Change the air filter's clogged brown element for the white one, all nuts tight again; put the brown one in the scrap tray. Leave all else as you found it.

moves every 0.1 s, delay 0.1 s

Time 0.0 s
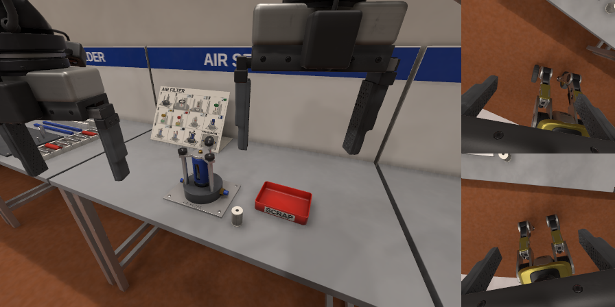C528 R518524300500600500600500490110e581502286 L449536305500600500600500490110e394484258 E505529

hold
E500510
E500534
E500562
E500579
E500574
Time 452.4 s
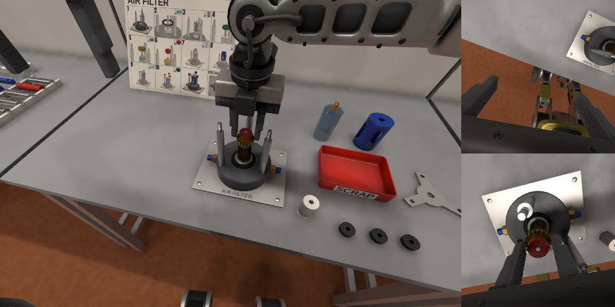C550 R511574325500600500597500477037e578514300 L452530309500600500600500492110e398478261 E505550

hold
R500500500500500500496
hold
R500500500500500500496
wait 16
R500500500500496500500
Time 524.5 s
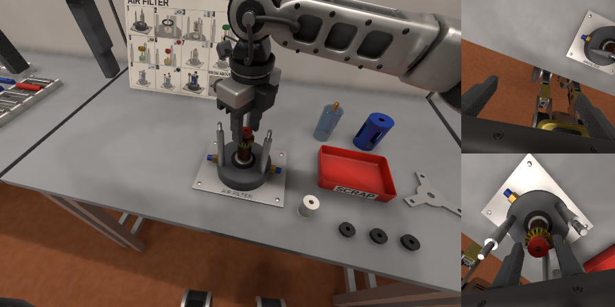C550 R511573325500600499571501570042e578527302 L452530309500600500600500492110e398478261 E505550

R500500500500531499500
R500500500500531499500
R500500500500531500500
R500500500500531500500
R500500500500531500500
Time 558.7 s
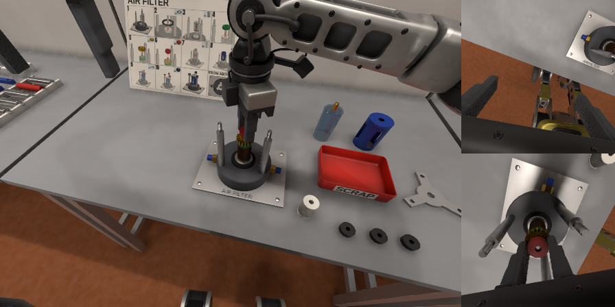C550 R511573325500600498536498407027e578527302 L452530309500600500600500492110e398478261 E505550

R500500500500459500500
R500500500500460501500
R500500500500460501500
R500500500500460500500
R500500500500460500500
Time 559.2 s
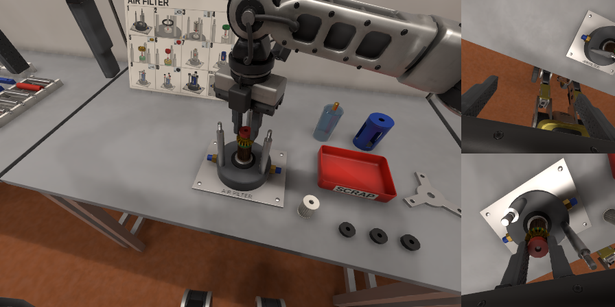C550 R511573325500600499590499456027e578528302 L452530309500600500600500492110e398478261 E505550

R500500500500460501500
R500500500500460501500
R500500500500460501500
R501500500500460500500
R500500500500460500500
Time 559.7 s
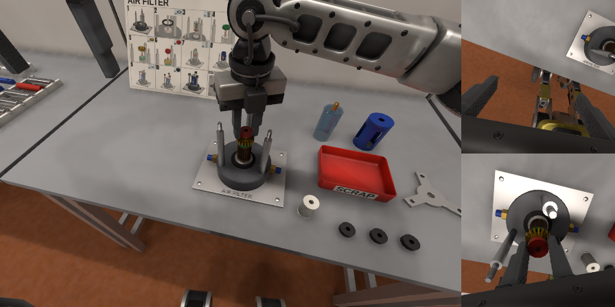C550 R511573325500600499596500529027e578528302 L452530309500600500600500492110e398478261 E505550

R500500500500468500500
R500500500500484500500
hold
hold
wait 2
R500499500
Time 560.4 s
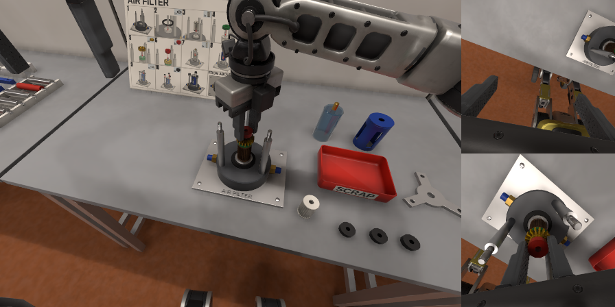C550 R511573325500600499579500561027e578528302 L452530309500600500600500492110e398478261 E505550

hold
R500499500
R500499500
hold
R500499500
R500499500
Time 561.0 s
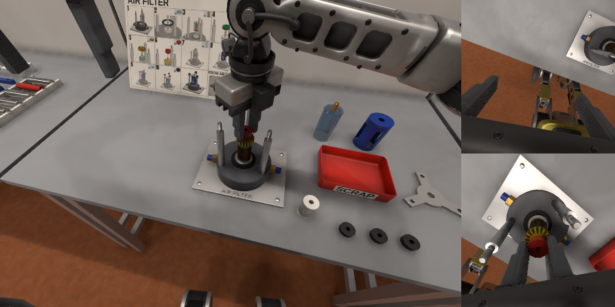C550 R511572325500600499579500561027e578528302 L452530309500600500600500492110e398478261 E505550

R500499500
R500499500
hold
R500499499
hold
hold
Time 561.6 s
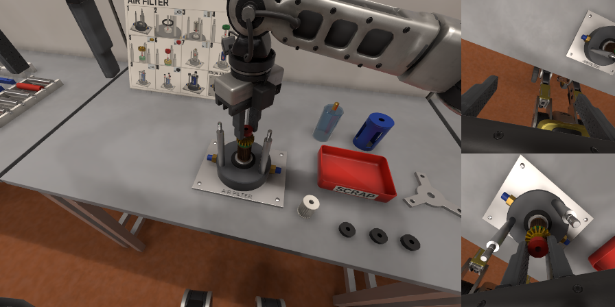C550 R511571325500600499579500561027e578527302 L452530309500600500600500492110e398478261 E505550

R500500500
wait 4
R500496499500500500490
R500491499
R500489499
R500490500
R501491501
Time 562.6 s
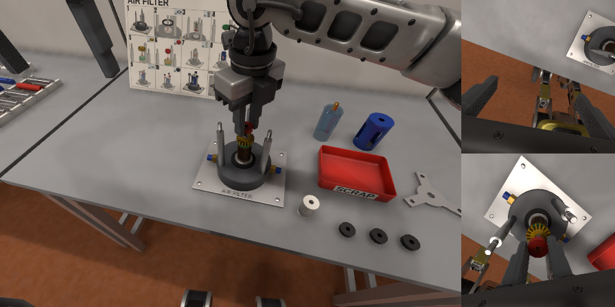C550 R511569325500600499579500561027e577526302 L452530309500600500600500492110e398478261 E505550

R501491501
R501491501
R501490500e500488499
R500487500e500482498
R499483500
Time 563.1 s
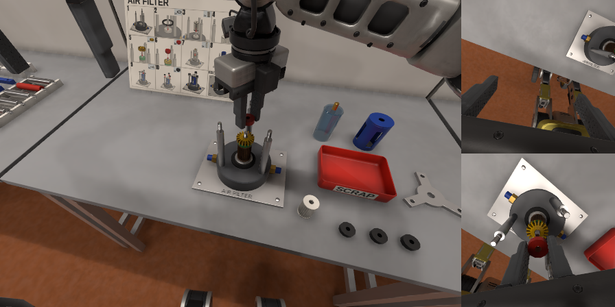C550 R511563325500600499579500561027e577522301 L452530309500600500600500492110e398478261 E505550

R500479499
R504477498e503480496
R515479494500502500500e514477492
R526485489500506500500
R537495485500509500500
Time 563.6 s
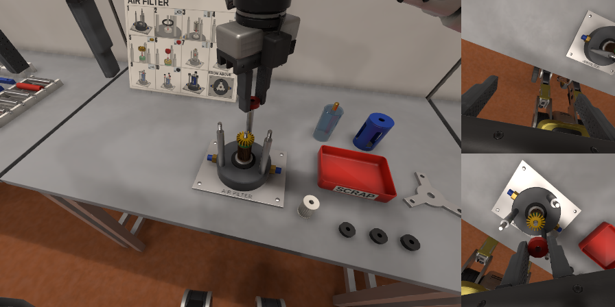C550 R512554325500600499579500561027e580512299 L452530309500600500600500492110e398477261 E505550

R543502483500511500500
R544504482499512500500
R543505482499513500500
R544506483500513500500e539504472
R545508483500513499500
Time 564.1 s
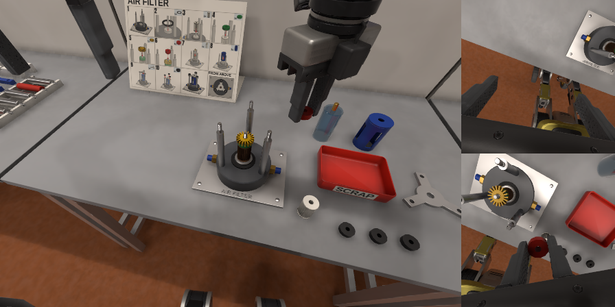C550 R535553315500600500590500543027e601514289 L452530309500600500600500492110e398478261 E505550

R543510482500512499500
R541514483499512500500
R541515484499513500500
R542516484500513500500
R542515483500512500500
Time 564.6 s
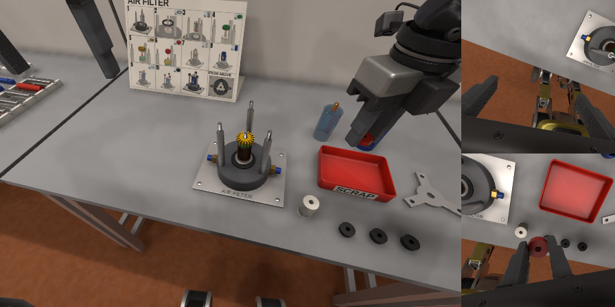C550 R559559306500600500598500520027e620519271 L452530309500600500600500492110e398478261 E505550

R542515483500512499500
R542516484500512499500
R541518486500513500500
R541521486500513500500
R539525487500512499500
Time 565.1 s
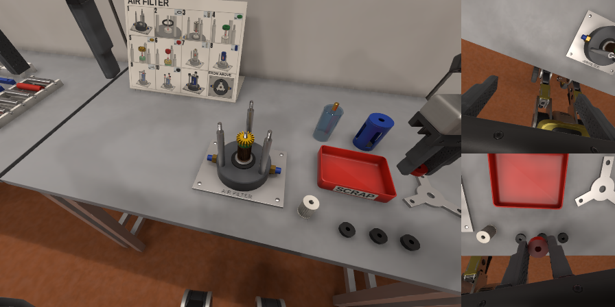C550 R581568298499600500600501497027e631526247 L452530309500600500600500492110e398478261 E505550

R533530489500511499500
R526535491500510500500
R517537493500506500500
R510537495
R505534497
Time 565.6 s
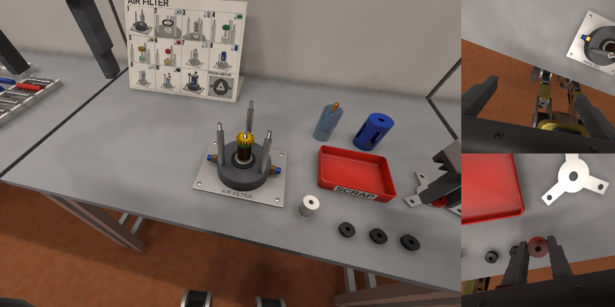C550 R597585292500600500598500478027e633529229 L452530309500600500600500492110e398478261 E505550

R501530500
R499525502
R499521501
R499514500
R499507500
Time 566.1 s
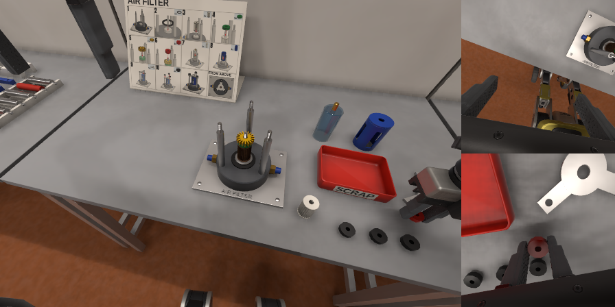C550 R598600292500600500598500478027e633530230 L452530309500600500600500492110e398478261 E505550

R499503500
hold
hold
hold
R501500500
R501501500
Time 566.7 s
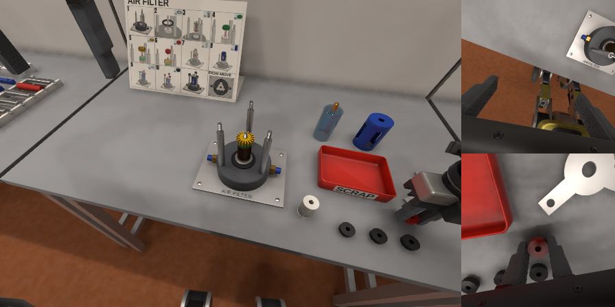C550 R598603291500600500598500478027e633531231 L452530309500600500600500492110e398478261 E505550

R501502500
R500502500
R500502500
R500502500
R500502500
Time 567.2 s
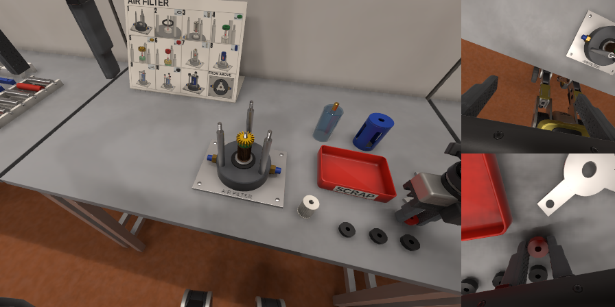C550 R598603291500600500598500478027e633531231 L452530309500600500600500492110e398478261 E505550

R500502500
R500502500
R500503500
R500503500
R500503500
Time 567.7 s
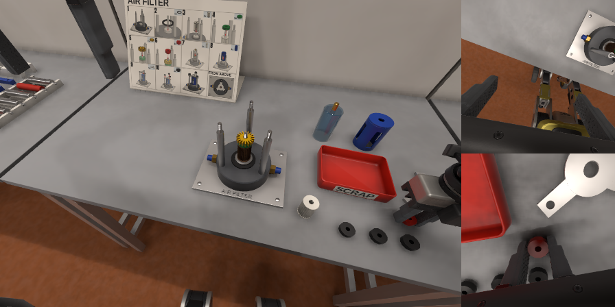C550 R598605292500600500598500478027e633531231 L452530309500600500600500492110e398478261 E505550

R500502500
R500500500
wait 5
R500500500500500500517
hold
hold
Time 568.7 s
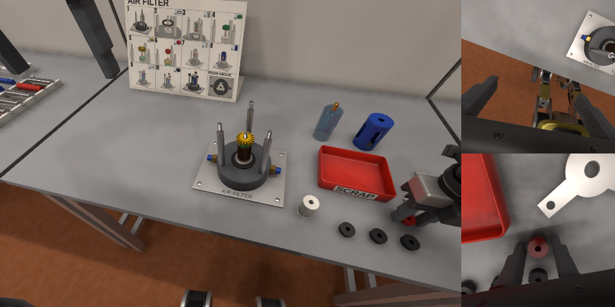C550 R598605292500600500598500478044e633531231 L452530309500600500600500492110e398478261 E505550

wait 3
R499496500500500500506
R499492500
R500487500
R501482501
R500477500
